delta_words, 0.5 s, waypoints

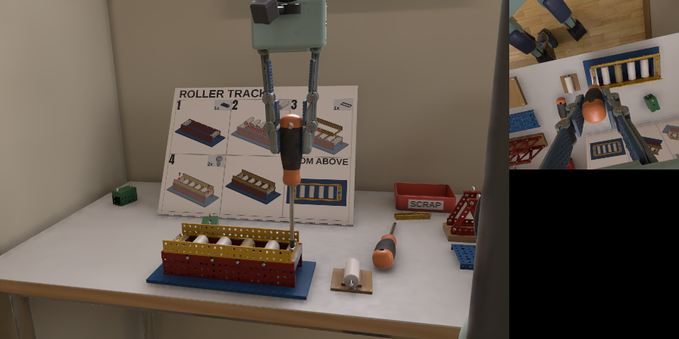R 48 122 624, 0 100 0, -98 0 18, 31. Base. Camera 347, -1 26 97, 100 3 0

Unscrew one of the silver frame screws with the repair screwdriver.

R up 6 cw 40 close 9 B500500500
